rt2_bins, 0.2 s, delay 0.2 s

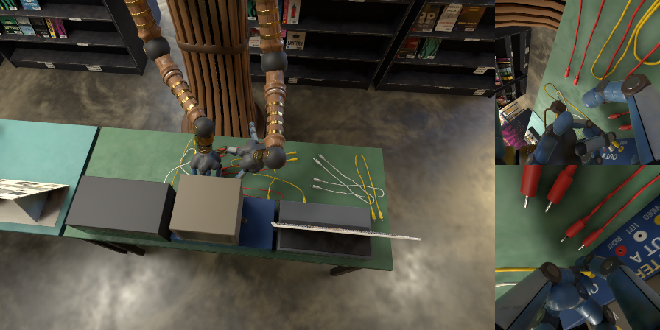R 676 87 841, 56 1 -83, 83 2 56, 0, tips 0 15 156, 10 -1 179, 0 -24 111, -11 -1 179. L 549 215 917, -36 -53 -77, 4 81 -58, 25, tips 0 23 162, 146 0 158, 0 -22 163, -146 0 158. Base. Camera 1104 346 2061, -41 -7 -91, -11 99 -3

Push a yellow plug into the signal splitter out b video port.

0 131 128 129 128 128 128 255 128 128 128 128 128 128 128 128 128 128 128 128 128 128 128 128 128 128 222 128 128 128 128 128 128 128 128 128 128 128 128 128 128 128
